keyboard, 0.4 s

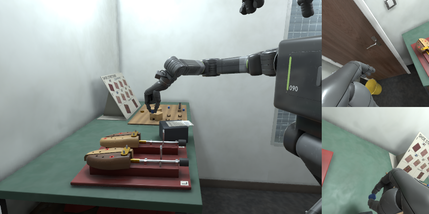R -37 225 947, 1 100 0, -85 1 52, 3, tips 15 34 124, 16 60 125, 7 44 66, -10 42 58, -22 40 53. L 192 -83 371, 0 100 0, 97 0 25, 96, tips 15 12 123, 21 -106 124, 4 -106 125, -13 -107 122, -28 -104 102. Base. Camera 361, 0 22 98, 100 0 0

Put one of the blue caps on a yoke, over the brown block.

R> a36 f2 s90 q15 x3
